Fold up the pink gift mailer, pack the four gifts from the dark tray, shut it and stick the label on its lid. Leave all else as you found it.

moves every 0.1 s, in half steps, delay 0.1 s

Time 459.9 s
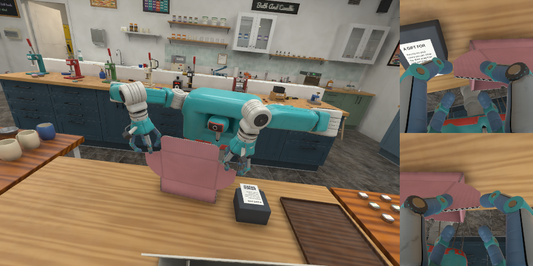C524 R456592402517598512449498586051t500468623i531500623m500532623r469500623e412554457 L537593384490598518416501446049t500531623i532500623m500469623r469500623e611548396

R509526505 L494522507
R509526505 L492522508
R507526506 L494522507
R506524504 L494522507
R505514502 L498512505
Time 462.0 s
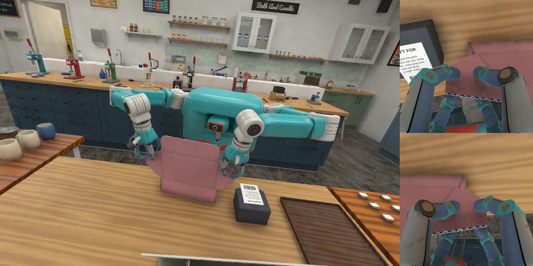C524 R459601402517598512449498586027t500481623i521500623m500521623r480500623e411558457 L535601385490598518416501446025t500520623i519500623m500481623r482500623e610552395

Ri496500500m500495500r503500500 Lt500489495i485500493m500515493r515500493
Rt500507497i489500496m500489496r511500495 Lt500498500i499500500m500501500r501500500
Rt500515492i480500489m500479489r521500488 Lt500494498i492500497m500508497r508500497
Rt500499500i500500501m500500501r499500500 Lt500490495i486500492m500514492r514500492
Rr492500504 Lt500486492i481500488m500519488r519500488
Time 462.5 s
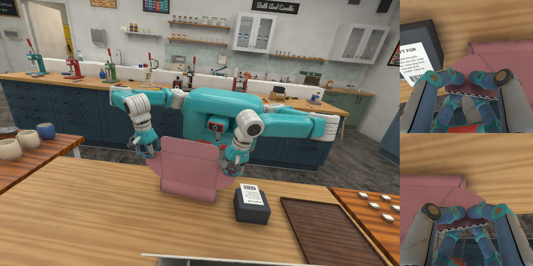C524 R459601402517598512449498586005t500490620i510500619m500509619r491500619e411558457 L535601385490598518416501446006t500511620i510500619m500491619r491500619e610552395

Rt500497502i502500502m500503502r497500502 Lt500506503i507500504m500493504r493500504
Rt500510495i486500492m500486492r515500492 Lt500500501i495500498m500504498r504500498
Rt500520488i473500481m500473481r528500481 Lt500491495i483500490m500516490r516500490
Rt500500501i499500500m500499500r500500501 Lt500482488i474500481m500525481r525500481
Rt500504498i490500495m500491495r508500495 Lt500486490i478500483m500521484r522500484
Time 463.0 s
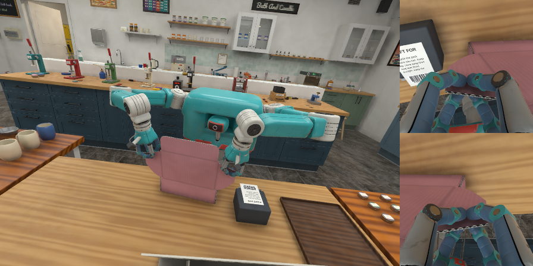C524 R458601402517598512449498586005t500490620i510500620m500508620r491500620e411558457 L535601385490598518416501446003t500509619i509500620m500492619r492500619e610552395

Rt500510493i481500488m500482488r518500488 Lt500489493i480500486m500519486r519500486
Rt500514490i477500483m500478483r522500483 Lt500488492i478500483m500521484r521500484
Rt500515489i476500481m500476481r524500481 Lt500487491i476500482m500523483r523500483
Rt500514490i475500481 Li476500481m500523482r523500482
hold
hold
Ri475500480m500475480
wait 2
R502496505498510501500 L501496506499484498500e505488502
R502496510499522503500 L503496512498470496500
R504494514500528504500 L502496514498468496500t500486490
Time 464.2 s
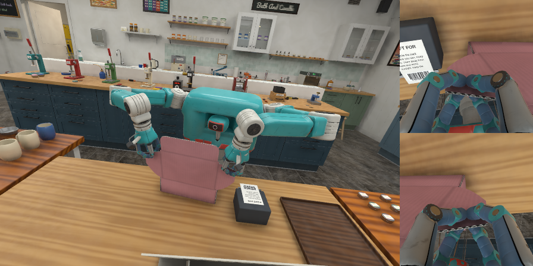C524 R459600403517598510456498590002t500492619i509500620m500508620r492500620e411557458 L535600386489598516422502437003t500509619i509500620m500492619r493500619e611550396

R506496513502530504500 L502496514498468496500
R505496511502532504500 L501496513498468495500
R508496512502532504500 L499496513499468494500
R508496512501532506500 L499496513500468496500
R508496512501532506500 L500496515498468496500
